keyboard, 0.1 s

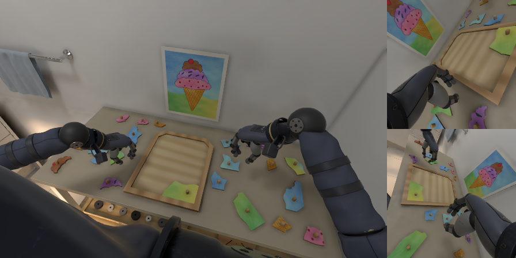R 170 462 376, 0 100 0, -69 -1 73, 24, tips 15 27 124, 24 66 125, 7 66 125, -10 40 66, -21 39 59. L -235 582 450, 0 100 4, -70 2 -71, 25, tips 15 -27 124, 23 -67 125, 6 -67 125, -10 -40 66, -21 -39 60. Base. Camera 656, 2 68 73, 100 -4 0

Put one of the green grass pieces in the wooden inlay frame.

R> d3 f9 s7 q4 L> a19 w8 e2 x1
